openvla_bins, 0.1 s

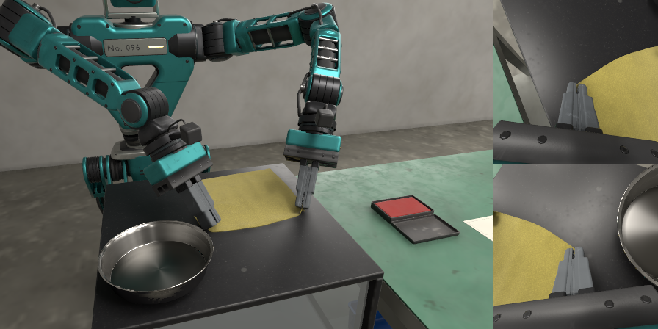R -62 90 616, 49 87 7, -57 38 -73, 2. L 101 66 669, -20 97 -16, -96 -16 23, 2. Camera 1236, 0 -91 -41

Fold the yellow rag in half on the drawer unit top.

129 128 129 128 128 128 0 127 128 129 128 128 128 1
